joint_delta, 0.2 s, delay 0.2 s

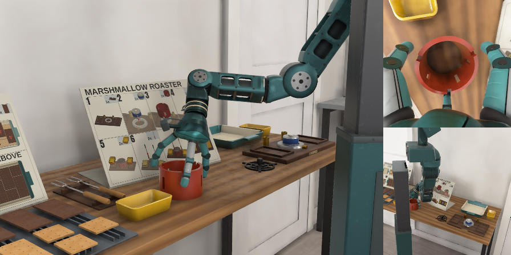R joints -88 25 70 42 -88 77, 15 492 58, -4 26 -97, 99 13 0, 143, tips 0 -80 153, 69 40 152, -69 40 153. Torso joints 811. Base. Camera -1130 470 408, 98 -1 -20, -1 -100 0

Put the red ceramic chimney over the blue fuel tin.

R500500498500502498481t500511500i490494500m509495500 B500500500
